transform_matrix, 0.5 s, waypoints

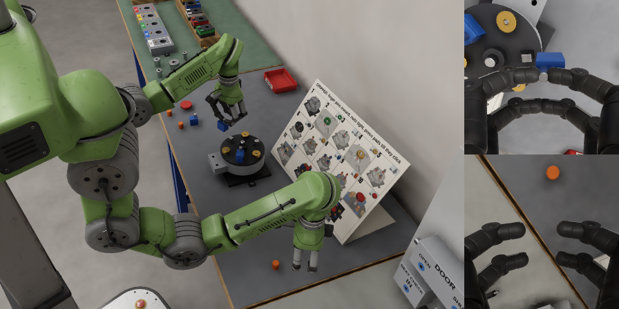R 425 -399 99, 0 0 -100, 76 65 0, 29, tips 18 -23 130, 18 23 131, -18 23 131, -18 -22 130. L 584 79 156, 0 0 -100, -8 100 0, 4, tips 18 11 130, 18 -9 131, -18 -5 129, -18 6 128. Base. Camera -75 -721 1012, 46 55 -70, 76 -65 -1
right matrix: -0.650 0.760 -0.003 0.425 0.760 0.650 0.000 -0.399 0.002 -0.002 -1.000 0.099; gripper: 0.029; thumb: 0.018 -0.023 0.130; index: 0.018 0.023 0.131; middle: -0.018 0.023 0.131; ring: -0.018 -0.022 0.130
left matrix: -0.997 -0.081 -0.001 0.584 -0.081 0.997 0.004 0.079 0.001 0.004 -1.000 0.156; gripper: 0.004; thumb: 0.018 0.011 0.130; index: 0.018 -0.009 0.131; middle: -0.018 -0.005 0.129; ring: -0.018 0.006 0.128
base: 0.000 0.000 0.000

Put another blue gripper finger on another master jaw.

right matrix: -0.650 0.760 -0.003 0.425 0.760 0.650 0.001 -0.399 0.002 -0.002 -1.000 0.099; thumb: 0.018 -0.023 0.131; middle: -0.018 0.023 0.130; ring: -0.018 -0.022 0.131
left matrix: -0.989 -0.150 0.006 0.592 -0.150 0.989 0.000 0.051 -0.006 -0.001 -1.000 0.163; gripper: 0.000; thumb: 0.018 -0.001 0.121; index: 0.018 0.011 0.117; middle: -0.018 0.011 0.117; ring: -0.018 -0.011 0.117
